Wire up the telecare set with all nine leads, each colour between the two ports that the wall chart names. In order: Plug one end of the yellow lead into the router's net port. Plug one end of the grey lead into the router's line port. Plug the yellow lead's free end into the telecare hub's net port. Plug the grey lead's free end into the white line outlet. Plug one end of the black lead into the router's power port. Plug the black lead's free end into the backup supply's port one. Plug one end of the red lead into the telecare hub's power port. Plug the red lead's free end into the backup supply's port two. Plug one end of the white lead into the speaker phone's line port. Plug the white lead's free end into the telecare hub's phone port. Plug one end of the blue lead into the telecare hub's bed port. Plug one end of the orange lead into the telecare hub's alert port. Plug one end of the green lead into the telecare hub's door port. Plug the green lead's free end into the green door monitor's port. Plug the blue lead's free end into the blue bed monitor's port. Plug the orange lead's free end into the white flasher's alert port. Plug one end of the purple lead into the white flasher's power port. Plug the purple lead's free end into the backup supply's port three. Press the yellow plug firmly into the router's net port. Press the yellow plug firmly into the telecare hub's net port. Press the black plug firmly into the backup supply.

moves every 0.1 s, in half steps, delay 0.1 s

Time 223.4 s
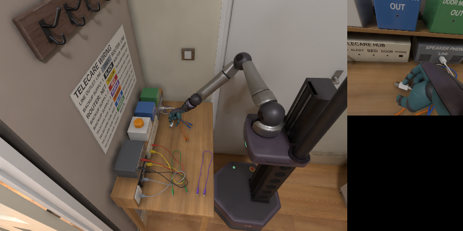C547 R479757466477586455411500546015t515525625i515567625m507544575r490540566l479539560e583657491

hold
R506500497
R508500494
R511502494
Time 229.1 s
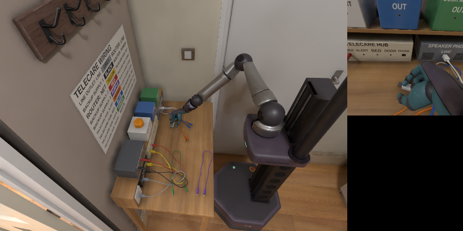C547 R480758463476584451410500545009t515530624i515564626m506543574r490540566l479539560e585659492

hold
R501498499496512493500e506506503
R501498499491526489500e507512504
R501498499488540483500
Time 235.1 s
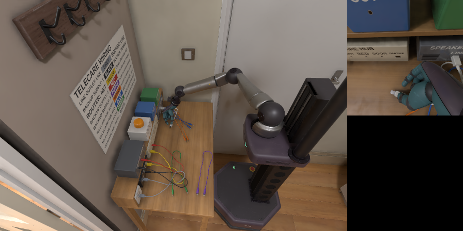C547 R471759470510577437414539534007t515531624i516562625m506543574r490540566l479539559e576682492

hold
hold
hold
R504502496499500499500
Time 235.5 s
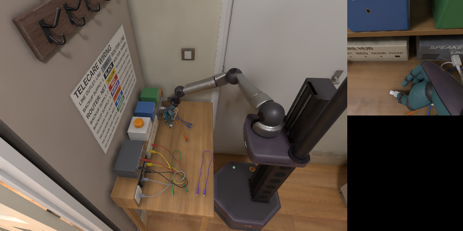C547 R471760470510577437415539534008t516530624i516562625m506543574r490540566l479539559e576683492

R508500494499500496500t499502500
R513500493497500494500
R513500493497500494500t499503500
R513500493499500496500
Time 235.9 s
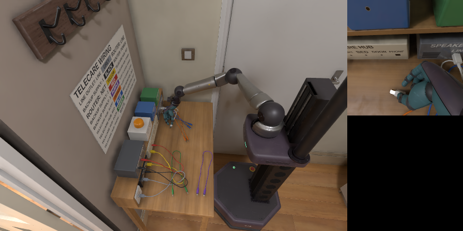C547 R472760469512576436416542534007t515531624i516562625m506543574r490540566l479539559e576683492

R514500494
R513500493
R511500494501500501500
hold
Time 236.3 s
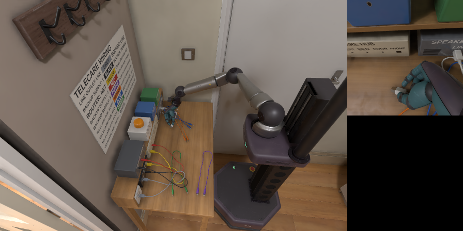C547 R474760469513575436416543534006t515532625i516562625m506543574r490540566l479539559e576682492

Rt499500500
Ri499501500
R501498499
hold
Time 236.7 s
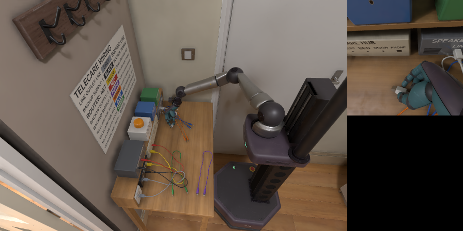C547 R475760468513576436416543534006t515532625i515562625m506543574r490540566l479539559e577682492

Rt499500500
R503498497500500503500
R504498496501500504500t500499500
R508498494503500508500t501499500
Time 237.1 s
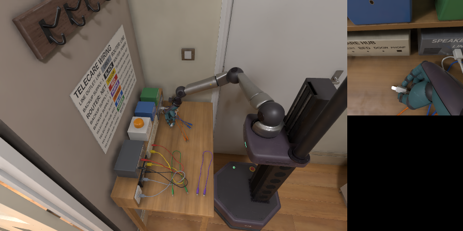C547 R475760468512576436416542534006t514532625i515562625m506543574r490540566l479539559e578682492

R511498494506500511500
R513500496507500515500
R511500494507500518500
R510500496506500517500
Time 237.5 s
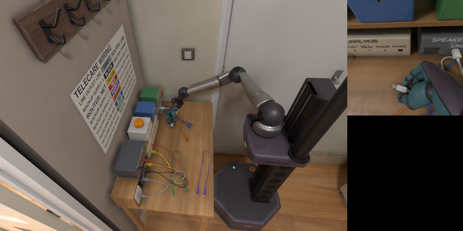C547 R476760468507578438413535535007t515531625i515563625m506543574r490540566l479539559e581681493

hold
hold
hold
hold
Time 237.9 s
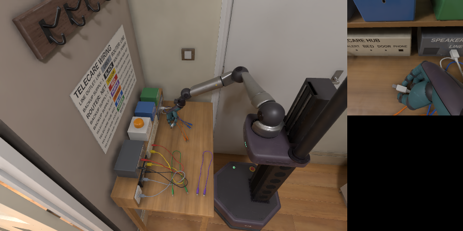C547 R477760468502580440411529536007t515531625i515563625m506543574r490540566l479539559e585682494

R497492497
R493488499499502496500
R490484502497502492500
R487486504496502487500
R486492506496500487500
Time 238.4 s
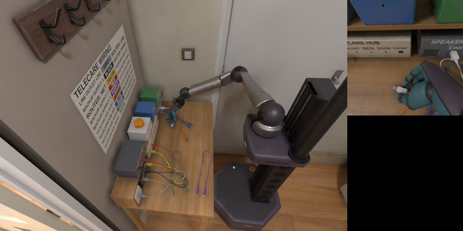C547 R476759468504579439412532536007t515531625i515563625m506543574r490540566l479539559e584681494

R485498505
R489506503499500496500
R493508502
R499508499
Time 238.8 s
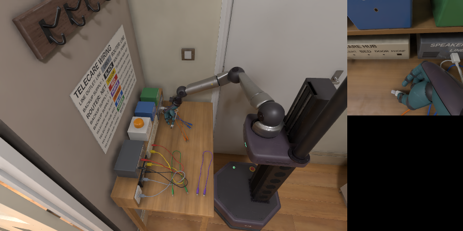C547 R473759469508578437414537535007t515531625i515563625m506543574r490540566l479539559e579681493

R501506499
R506502497500500497500
R510500496499500496500
R511500494497500494500
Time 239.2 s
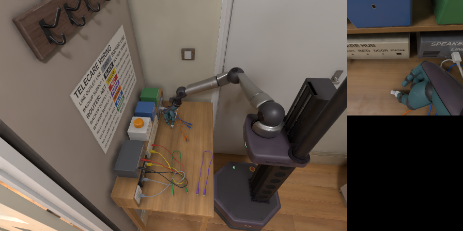C547 R473760469508577437414538535007t515531625i515563625m506543574r490540566l479539559e579682492

R513500493
R515500493
R515500493
R514500494501500501500
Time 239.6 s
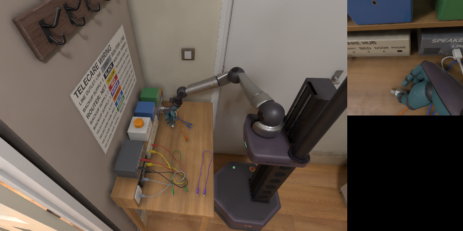C547 R476760468510576436415540535007t515531625i515563625m506543574r490540566l479539559e579682493

R511498494
R508498494
R504498496501500501500
hold
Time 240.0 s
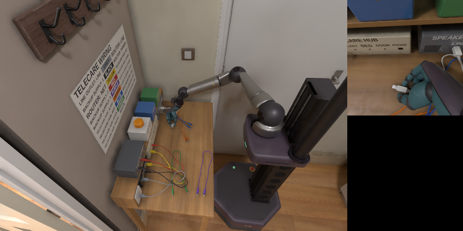C547 R477760467510577437415539535007t515531625i515563625m506543574r490540566l479539559e581681493

R501498499
hold
hold
R496494501501496501500
R490490504500492503500
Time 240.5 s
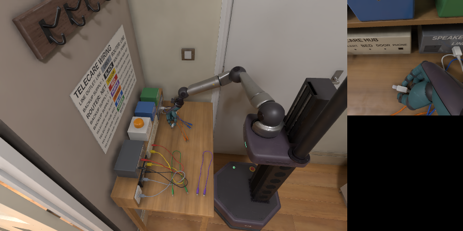C547 R477760467509577437415539535007t515531625i515563625m506543574r490540566l479539559e581681493

R483488506501492504500
R482492505
R486498503
R492506500
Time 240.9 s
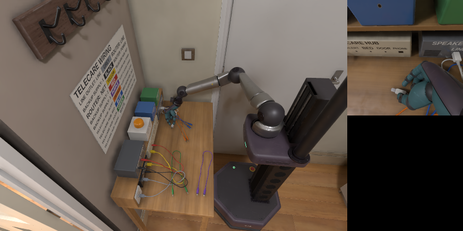C547 R475758468510578438413537532007t515531625i515563625m506543574r490540566l479539559e580682493

R497508500
hold
hold
R501500499
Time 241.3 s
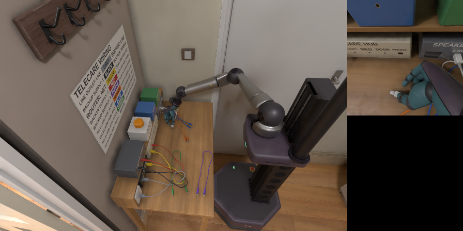C547 R474760469510578438413537532008t515530625i515563625m506543574r490540566l479539559e578683492

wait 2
R506500497500500503500t499501499
R510500496501500504500
R514500494
R514500494500500500500t499501500
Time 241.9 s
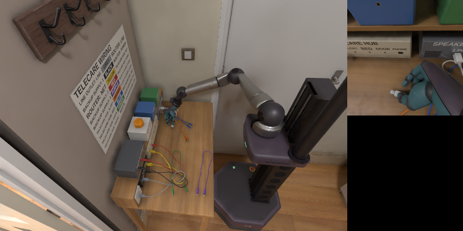C547 R474760468509578438412536532006t516531624i515563625m506543574r490540566l479539559e579684493

R514500494
R513500493
R513500493501498501500
R511500494
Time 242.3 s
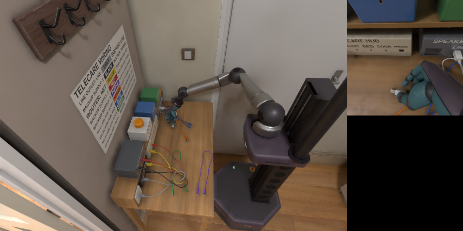C547 R476760468509578438413536532006t516532624i515563625m506543574r490540566l479539559e581683493

Rt498500500
hold
hold
hold
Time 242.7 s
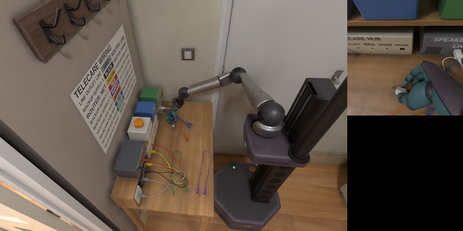C547 R477760467509578438412535532007t515531624i515563625m506543574r490540566l479539559e582683493

hold
R503500500498500493500t500500501i500499500
R503500500496502487500t501504499i501496499m500500499r500500499
R503500500496502487500t501509498i501492498m500500497r500500497l500500498
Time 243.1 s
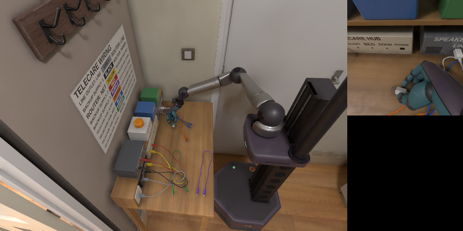C547 R477760467511578438413537532007t515530625i515562625m506543574r490540566l479539559e582683493

Rt501510497i501492498
R503498497m500500497r500500497l501500497
Rt500504499i501497499m500500497r500500497
Rt499503499i500497499m500500497l500500498
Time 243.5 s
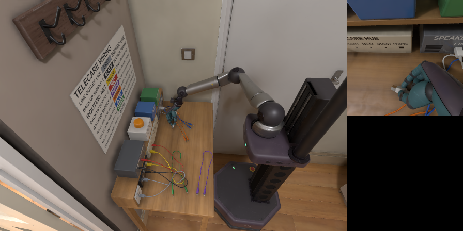C547 R478760467514576437415542532000t516536623i516557624m507543571r490540562l479539557e580682493

Ri500497499m500500497r500501497l500501498
Rm500500497
Rl500501499
hold
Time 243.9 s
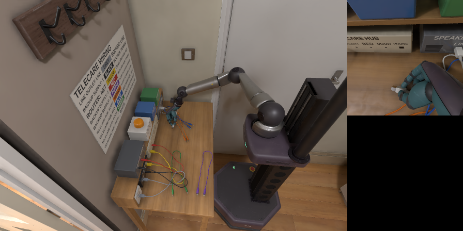C547 R478760467514576437415542532000t516536623i516557624m507544567r490541559l479540554e580682493

hold
R501502499
Ri500498500
R500502497502498507500t500501500i500499500
R499500499506498514500t499500500i500501500
R503500497506500517500t499500500
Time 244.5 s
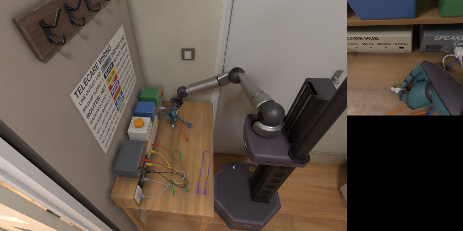C547 R477760467513576437414541531000t516536623i516557624m507544566r490541559l479540554e580682493

R507500496506500514500t500501500
R510502496504500513500i500499500
R508502494504500513500t499501500i500499500
R508502494504500513500
